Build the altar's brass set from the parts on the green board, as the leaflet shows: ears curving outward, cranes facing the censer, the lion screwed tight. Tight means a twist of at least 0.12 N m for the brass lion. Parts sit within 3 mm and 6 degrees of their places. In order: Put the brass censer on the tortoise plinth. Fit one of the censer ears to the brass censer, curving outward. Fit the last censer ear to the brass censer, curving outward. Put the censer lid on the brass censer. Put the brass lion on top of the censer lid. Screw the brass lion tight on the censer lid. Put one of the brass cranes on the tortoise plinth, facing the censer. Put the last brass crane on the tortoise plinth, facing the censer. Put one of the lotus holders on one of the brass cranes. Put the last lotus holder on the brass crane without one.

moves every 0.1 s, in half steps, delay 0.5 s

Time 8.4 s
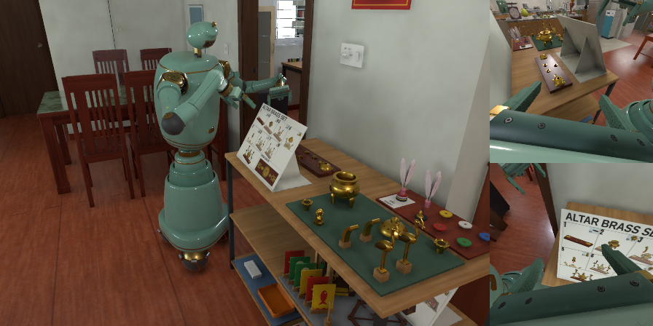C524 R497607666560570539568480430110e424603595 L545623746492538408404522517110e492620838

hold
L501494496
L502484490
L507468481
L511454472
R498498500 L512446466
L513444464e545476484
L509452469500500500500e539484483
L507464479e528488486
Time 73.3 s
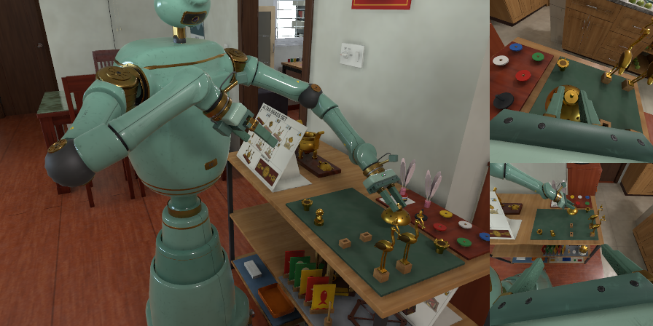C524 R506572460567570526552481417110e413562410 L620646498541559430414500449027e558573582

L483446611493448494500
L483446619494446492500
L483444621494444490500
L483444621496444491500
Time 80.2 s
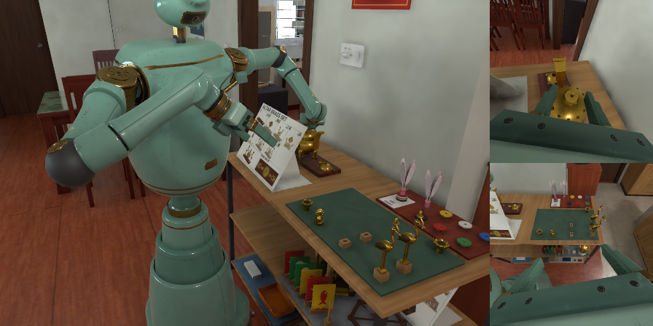C524 R506572460567570526552480417110e413563410 L573628659503558582600500496051e530545646

L529466414477498501500
L537470400471500501500
L541476391467500502500
L534486387467502502500
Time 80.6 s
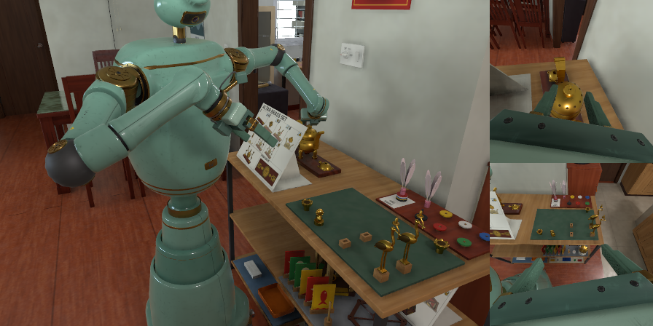C524 R506572460567570526552480417110e413563410 L573620650503561579600500496060e529544647

L521496386469506501500
L505510384473510500500
L493522385479514501500
L484532387483516502500e539518458
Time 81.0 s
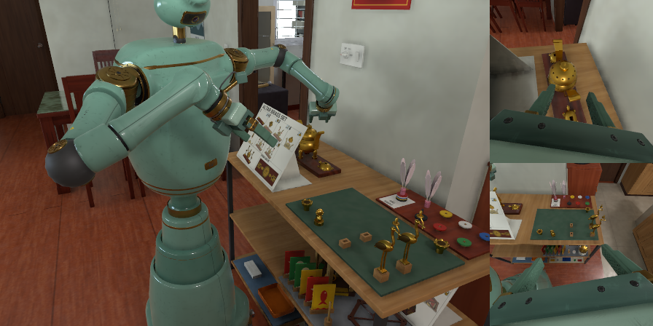C524 R506572460567570526552480417110e413563410 L581614629502576565600500496060e534545644

L476540385485518503500e540516454
L474542385485518503500
L472542384485518503500
L472542384485518503500
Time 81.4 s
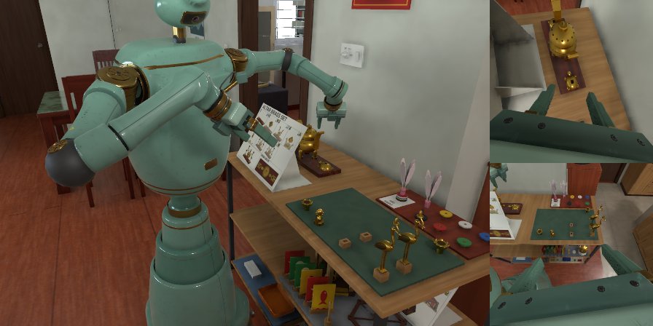C524 R506572460567570526552480417110e413563410 L582615604505587549599500489060e542549637

L470540384485518503500
L472542384485520504500
L472544386484522506500
L471550388484526506500
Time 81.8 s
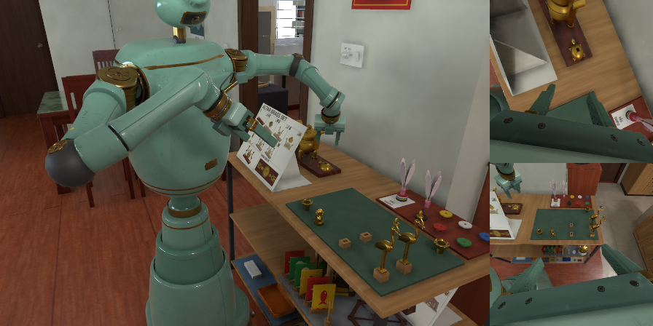C524 R506572460567570526552480417110e413563410 L577623582508592539597501478060e548552628

L473554389482528508500
L475558391477532511500
L474560395476536513500
L475556406478534513500
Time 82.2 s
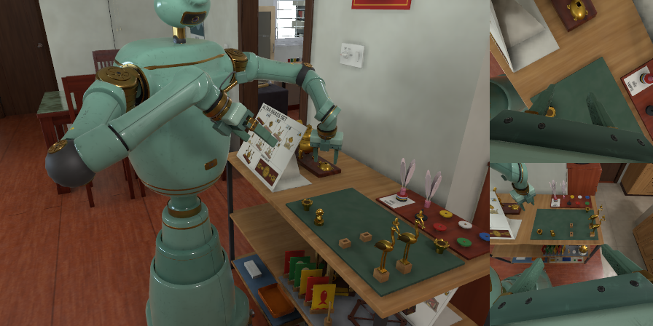C524 R506572460567570526552480417110e413563410 L571632556510595528593501463060e556559613

L480548421481528512500
L486532447486520509500
L492520471493512504500
L497510485495506503500
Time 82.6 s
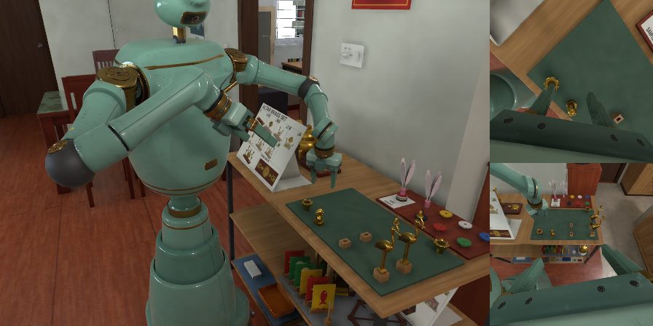C524 R506572460567570526552480417110e413563410 L563646530506599511581501441060e557572594

L498506491496504501500
hold
hold
L500500500500500500500
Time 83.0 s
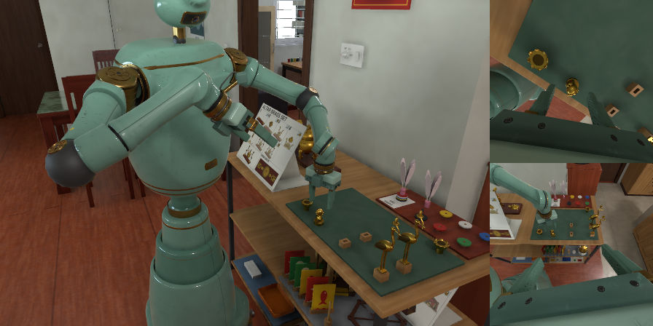C524 R506572460567570526552480417110e413563410 L560653517500600501570501429060e555578586

hold
hold
hold
L500510502
L500522502
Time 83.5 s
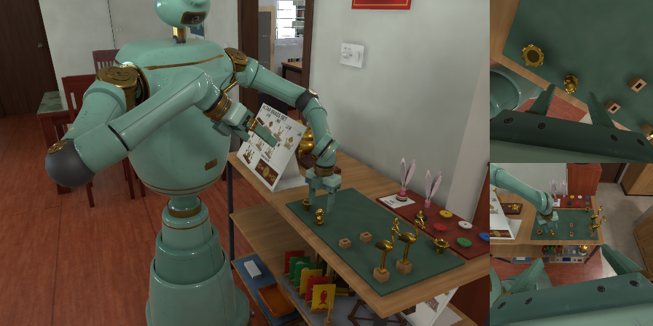C524 R506572460567570526552481417110e413563410 L559654516499600499569500428060e555579586

L498532500
L498538500
L498540501
L500538502
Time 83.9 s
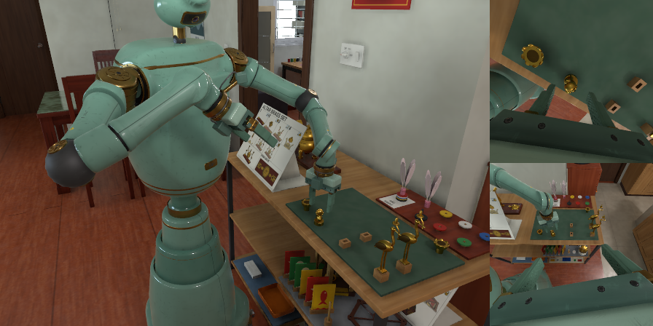C524 R506572460567570526552481417110e413563410 L560655516499600499569500428060e555579586

L500534500500500500500
L500528500
L500520500
L498512500
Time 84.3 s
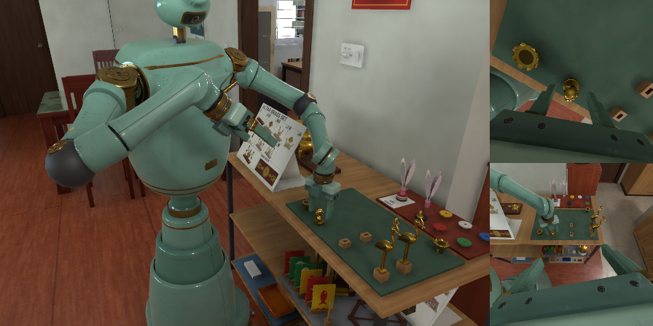C524 R506572460567570526552481417110e413563410 L559663516499600499569500428060e553583584

L500506500
hold
hold
L500498502500500500460
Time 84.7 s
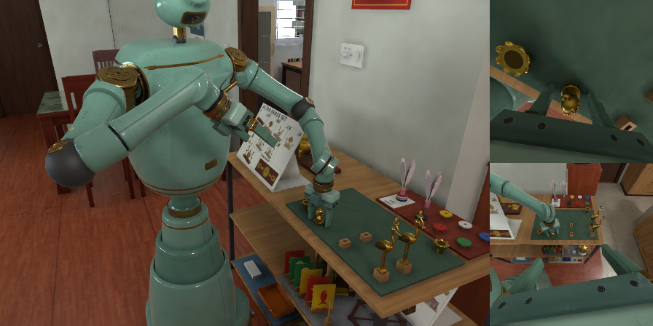C524 R506572460567570526552481417110e413563410 L559670515498600500569501428060e551586582

L500498502500500500460
L500498500500500500460
hold
hold
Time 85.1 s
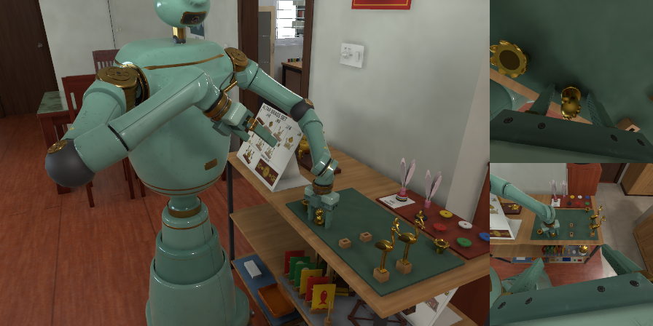C524 R506572460567570526552480417110e413563410 L559670515499600499569500428060e551587582

hold
L500494500
L500488500
L500476500
L498468500
L498460501
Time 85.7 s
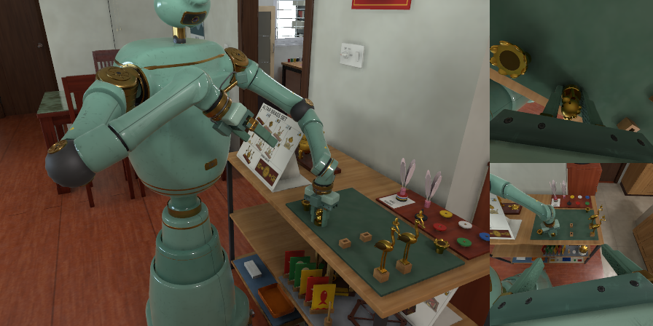C524 R506572460567570526552481417110e413563410 L559670515499600499569501428034e551587582

L500456502
L500462500
L498474500
L500486500
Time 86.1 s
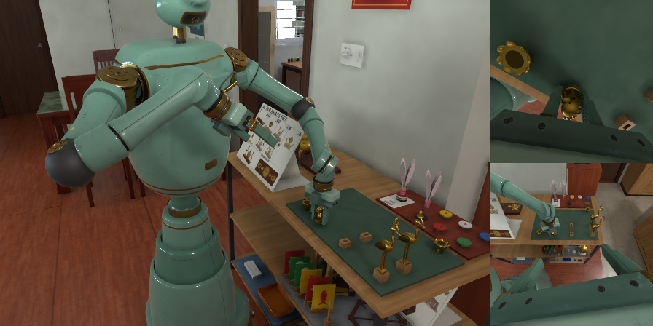C524 R506572460567570526552481417110e413563410 L559667515499600499569500428034e552586583

hold
L500498502
hold
L500496502500498500500
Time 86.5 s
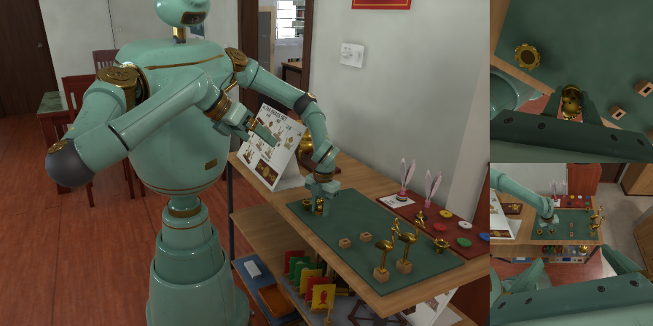C524 R506572460567570526552481417110e413563410 L559658515499600499569500428034e554581585

L503492511500490500500
L510484525500480500500
L516470545502468500500
L522460563502454500500
L530450579502440499500e507452572
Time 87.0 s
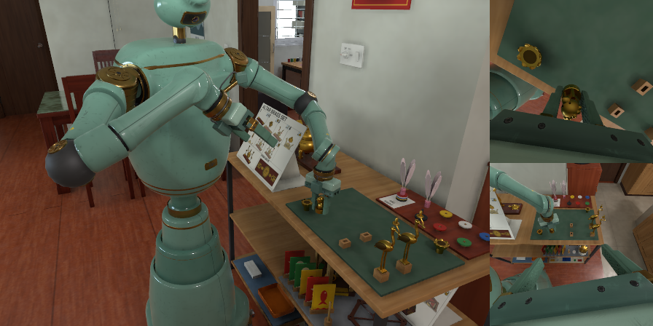C524 R506572460567570526552481417110e413563410 L559658516499600499569501428034e554581585

L534444590502430499500
L532442596502426500500
L529444600502424500500
L522446604502424500500
